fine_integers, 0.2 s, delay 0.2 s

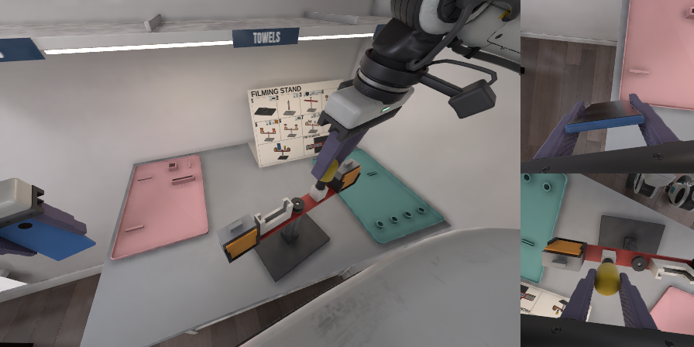R 324 -269 1116, 17 2 -98, -14 99 0, 37. L 468 285 1012, 24 3 -97, 13 -99 0, 71. Base. Head -25 45. Camera 144 -34 1362, 64 -30 -71, -42 -91 0
32412,-26887,111641,-2123,29586,121,3668,46822,28534,101171,-30958,-2031,-3780,7128,0,0,0,-4347,7861

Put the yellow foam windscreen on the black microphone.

32434,-26892,111245,-2122,29587,125,3309,46812,28528,101227,-30956,-2030,-3785,6115,0,-1,3,-4343,7861
